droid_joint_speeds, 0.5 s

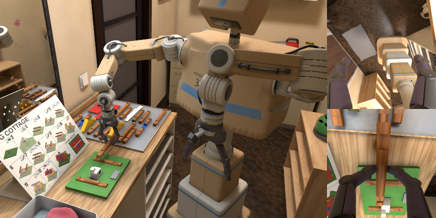R joints 67 68 -94 105 -67 -15 8, 297 -428 76, 1 1 -100, -44 90 0, 16, tips 0 -16 146, 0 16 146. L joints 118 19 -101 101 -84 26 -99, 375 163 338, 0 0 -100, 0 -100 0, 126, tips 0 75 146, 0 -74 147. Torso joints 583. Base. Camera 908 480 841, -65 -60 -48, -69 72 3

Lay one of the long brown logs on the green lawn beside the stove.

[0.13, -0.74, 0.04, -1.04, -0.08, 0.19, -0.29, 0.99, 0.000, 0.000, 0.000, 0.000, 0.000, 0.000, 0.00, 0.00, 0.00, 0.01, 0.00, 0.00, 0.01, 0.00, 0.000, 0.000, 0.000, 0.000, 0.000, 0.000, 0.000, 0.000, 0.000, 0.000]
